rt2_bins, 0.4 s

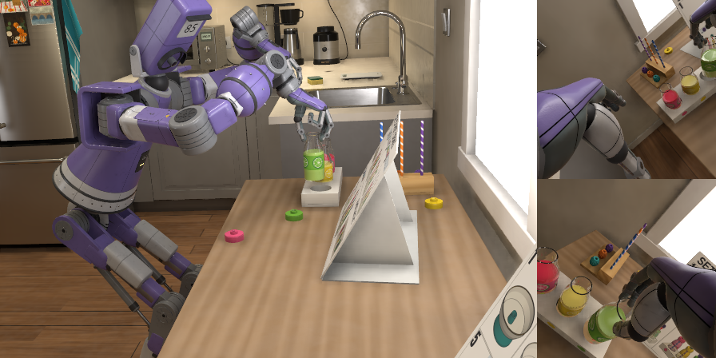R 598 -61 187, 0 0 -100, 96 27 0, 31, tips 15 22 124, 24 67 125, 6 68 125, -10 43 56. L 434 210 296, 0 0 -100, -100 0 0, 96, tips 15 12 123, 21 -106 124, 4 -106 125, -13 -107 122. Base. Camera 953 -1632 548, -29 92 -28, 96 28 -6

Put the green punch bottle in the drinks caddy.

0 138 128 117 128 128 128 212 128 128 128 128 128 128 128 128 128 128 128 128 128 128 128 128 128 128 0 128 128 128 128 128 128 128 128 128 128 128 128 128 128 128
